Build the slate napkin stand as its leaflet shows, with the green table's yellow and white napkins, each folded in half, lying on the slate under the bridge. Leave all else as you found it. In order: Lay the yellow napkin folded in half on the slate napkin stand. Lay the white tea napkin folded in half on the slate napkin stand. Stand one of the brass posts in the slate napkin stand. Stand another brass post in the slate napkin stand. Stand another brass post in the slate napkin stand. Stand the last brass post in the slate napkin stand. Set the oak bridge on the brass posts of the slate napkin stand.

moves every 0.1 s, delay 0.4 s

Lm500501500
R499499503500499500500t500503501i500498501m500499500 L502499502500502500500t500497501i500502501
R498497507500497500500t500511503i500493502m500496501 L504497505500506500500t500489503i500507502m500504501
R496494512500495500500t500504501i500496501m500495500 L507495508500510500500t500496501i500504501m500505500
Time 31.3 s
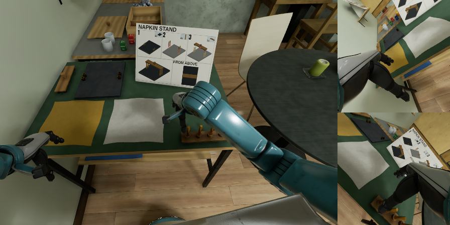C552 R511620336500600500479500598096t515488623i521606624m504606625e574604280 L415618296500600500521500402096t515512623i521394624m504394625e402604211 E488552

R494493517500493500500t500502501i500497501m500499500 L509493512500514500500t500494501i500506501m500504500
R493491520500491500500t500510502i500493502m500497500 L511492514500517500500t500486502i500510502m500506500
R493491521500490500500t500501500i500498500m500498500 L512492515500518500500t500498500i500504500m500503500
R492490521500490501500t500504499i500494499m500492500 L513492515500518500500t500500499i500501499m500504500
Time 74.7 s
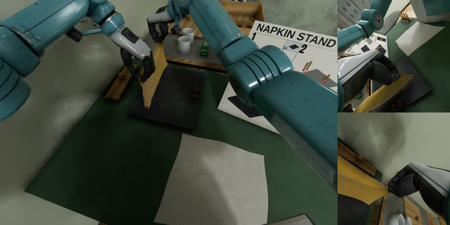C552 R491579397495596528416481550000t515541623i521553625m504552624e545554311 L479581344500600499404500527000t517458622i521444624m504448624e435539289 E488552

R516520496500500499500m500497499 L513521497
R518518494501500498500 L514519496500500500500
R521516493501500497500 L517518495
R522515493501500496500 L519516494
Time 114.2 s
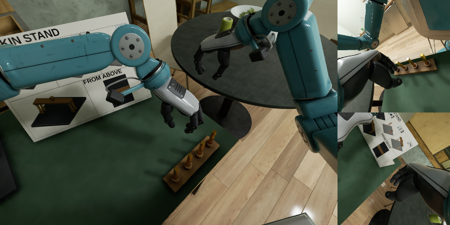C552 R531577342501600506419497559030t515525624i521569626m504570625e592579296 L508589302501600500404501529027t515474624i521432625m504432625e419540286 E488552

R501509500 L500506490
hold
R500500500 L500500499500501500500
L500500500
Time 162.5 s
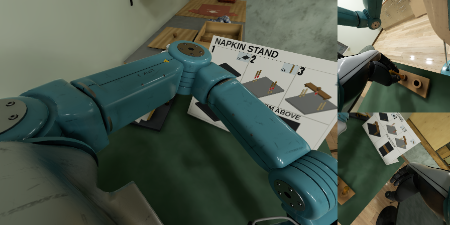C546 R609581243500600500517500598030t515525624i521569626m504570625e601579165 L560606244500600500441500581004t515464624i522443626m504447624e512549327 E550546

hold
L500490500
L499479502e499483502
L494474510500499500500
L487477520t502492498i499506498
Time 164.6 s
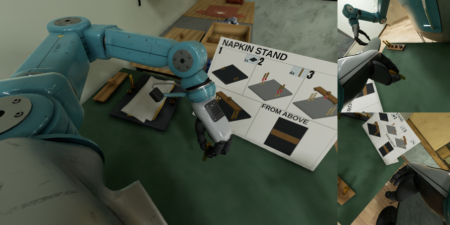C546 R609581241500600501520499598030t515525624i521569626m504570625e600579162 L524590304501600500435501576003t515463624i521443625m504448624e445542347 E552546

L466500545500495501500
L466501545500495501500
L465501544500495501500
L465501543501495500500
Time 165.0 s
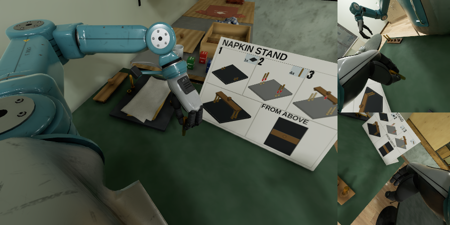C546 R609581241500600500520499598030t515525624i521569626m504570625e600579162 L510589324500600500432500573003t516463624i521443625m504448624e427542341 E552546

L465501543501495500500
L465501544501495501500e492502495
L465501544500494501500e497503498
L466501544500494501500e499502500
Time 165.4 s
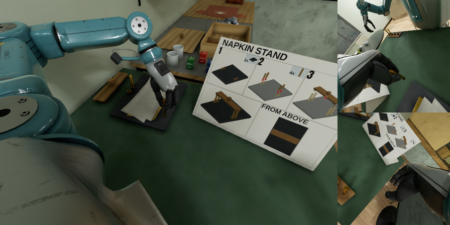C546 R609581241500600500520500598030t515525624i521569626m504570625e600579162 L496589343500600499427501568003t516463624i521443625m504448624e417542334 E552546

L465501543501495501500
L465501543501495501500
L466501543500495501500
L467502543500495501500
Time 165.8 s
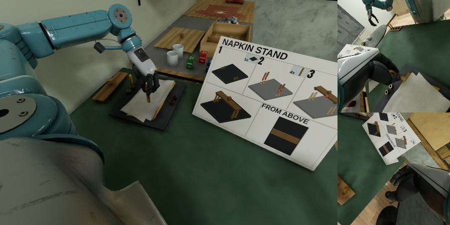C546 R609580241500600500520500598030t515525624i521569626m504570625e600579162 L480589361501600499421501562003t516463624i521443625m504447624e413541331 E552546

L471505538501495501500
L476509531501496501500
L486515519
L495518508
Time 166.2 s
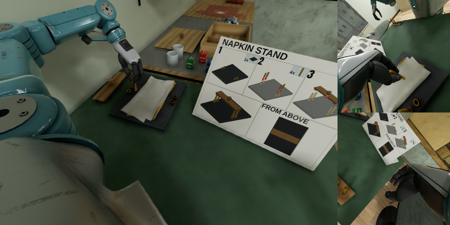C546 R609581241500600500520500598030t515525624i521569626m504570625e600579162 L466589379501600499417501556003t516463624i521443625m504447624e415542333 E552546

L500512503
hold
hold
hold
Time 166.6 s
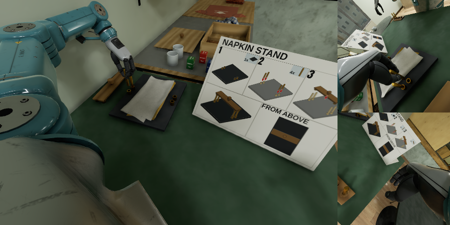C546 R609581241500600500520500598030t515525624i521569626m504570625e600579162 L457594390500600499415501552003t516463624i521443625m504447624e423543338 E552546

L500500500
hold
hold
L500501499
L501503499
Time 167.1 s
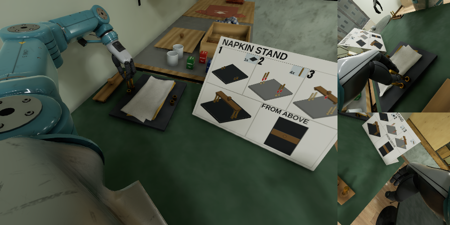C546 R609581241500600500520500598030t515525624i521569626m504570625e600579163 L457596391500600500415500552003t516463624i521443625m504447624e424543339 E552546

L501505499
L501506499
L501506500
L500505500
L500505500
L500506500
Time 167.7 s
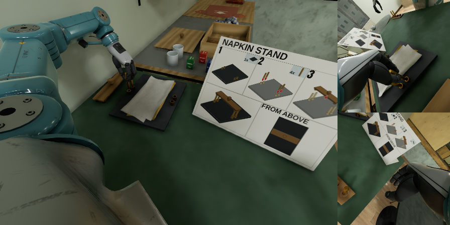C546 R609581241500600500520500598030t515525624i521569626m504570625e600579163 L457598390500600500415500552003t516463624i521443625m504447624e424543339 E552546

L500506500
L500500500
hold
hold
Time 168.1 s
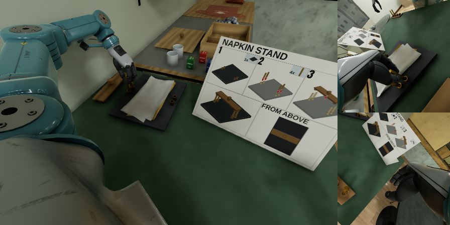C546 R609581241500600500520500598030t515525624i521569626m504570625e600579163 L457600390500600500415500552003t516463624i521443625m504448624e424544339 E552546

hold
hold
Lt501491497i499509497m500500501
hold
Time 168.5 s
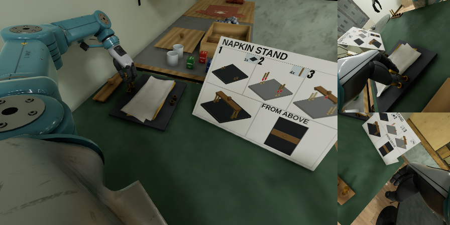C546 R609581241500600500520500598030t515525624i521569626m504570625e600579162 L457600390500600500415500552003t516463624i521443625m504448624e424544339 E552546

hold
L500501500
hold
hold
hold
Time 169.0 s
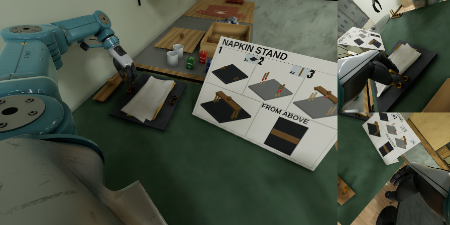C546 R609581241500600500520500598030t515525624i521569626m504570625e600579163 L457600390500600500415500552003t516463624i521443626m504447625e424544339 E552546

L500501500m500501499
L500500500
L499500500
L499499500
L500498501
L502498501
L502500501
hold
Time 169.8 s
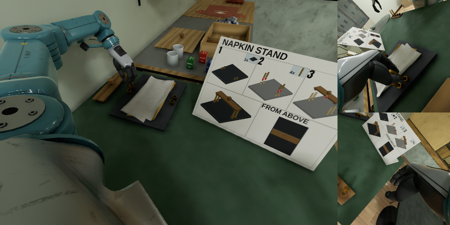C546 R609581241500600500520500598030t515525624i521569626m504570625e600579163 L457600390500600500415500552003t516463624i521443626m504447625e424544339 E552546

L500502500
L500502500
L500502500
L499502500
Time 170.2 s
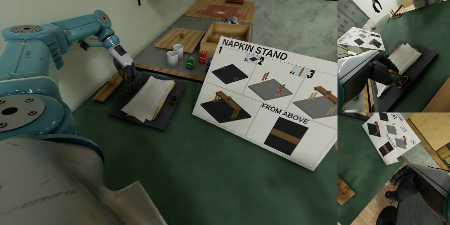C546 R609581241500600500520500598030t515525624i521569626m504570625e600579163 L458600391500600500415500552003t516463624i521443626m504447625e424544339 E552546

L499501500
L500500499
hold
hold
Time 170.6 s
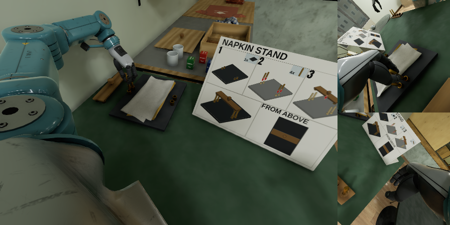C546 R609581241500600500520500598030t515525624i521569626m504570625e600579163 L458600391500600500415500552003t516463624i521443625m504448624e424544339 E552546

L500501500
Lt500491497i499508497
L500502500
hold
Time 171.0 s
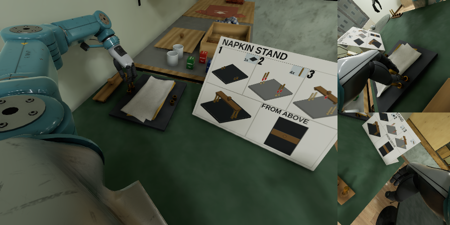C546 R609581241500600500520500598030t515525624i521569626m504570625e600579163 L458600390500600500415500552003t516463624i521443625m504448624e424544339 E552546

L500500499
hold
hold
L500501500
L500502500
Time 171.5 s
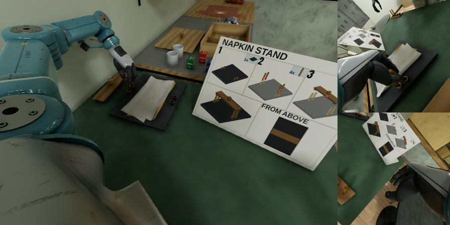C546 R609581241500600500520500598030t515525624i521569626m504570625e600579163 L458600390500600500415500552003t515463624i521444625m504447624e424544339 E552546

hold
L499502500
L498500500
L499500500
hold
L501501500
L500502500
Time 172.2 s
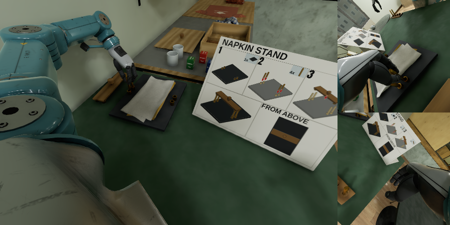C546 R609581241500600500520500598030t515525624i521569626m504570625e600579163 L458600390500600500415500552003t515463624i521444625m504447624e424544339 E552546

hold
hold
L498501501
L498500501
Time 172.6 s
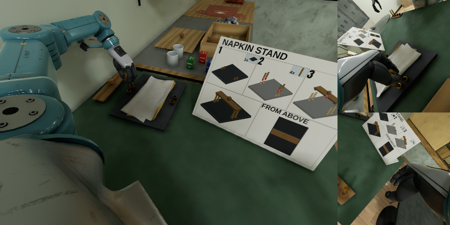C546 R609581241500600500520500598030t515525624i521569626m504570625e600579163 L457600390500600500415500552003t515463624i521444625m504447624e423544339 E552546

hold
L500501500
L500502500
hold
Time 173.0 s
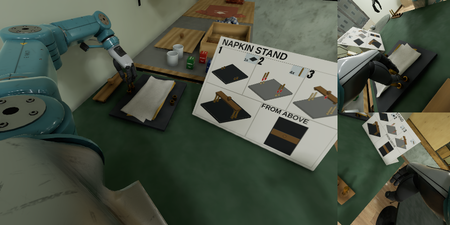C546 R609581241500600500520500598030t515525624i521569626m504570625e600579163 L457600390500600500415500552003t515463624i521444625m504447624e423544339 E552546

hold
L500500502
L500500501
L500501500
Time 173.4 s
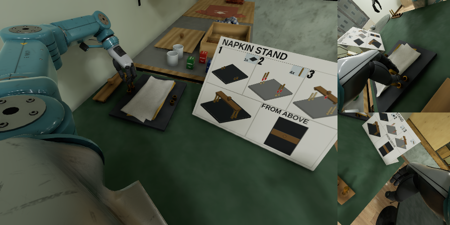C546 R609581241500600500520500598030t515525624i521569626m504570625e600579163 L457600390500600500415500552003t515463624i521444625m504447624e424544339 E552546

hold
L500502500
hold
hold
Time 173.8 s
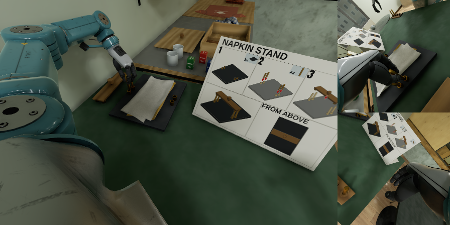C546 R609581241500600500520500598030t515525624i521569626m504570625e600579163 L457600390500600500415500552003t515463624i521444625m504447625e424544339 E552546

L500501502
L501500502
L501501501
hold
hold
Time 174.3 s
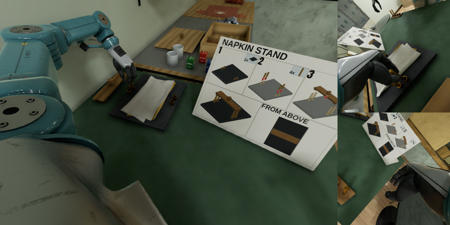C546 R609581241500600500520500598030t515525624i521569626m504570625e600579163 L457600390500600500415500552003t515463624i521444625m504447624e424544339 E552546

L500502500
L500501501
L501500501
L502500501
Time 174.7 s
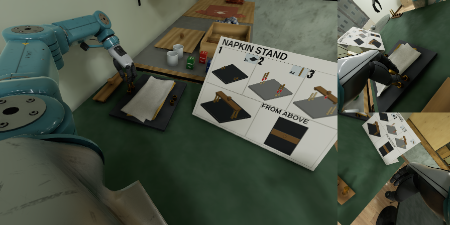C546 R609581241500600500520500598030t515525624i521569626m504570625e600579163 L457600391500600500415500552003t515463624i521444625m504447625e424544339 E552546

L502499499
L502498499
L500499500
L500499499
L500499498
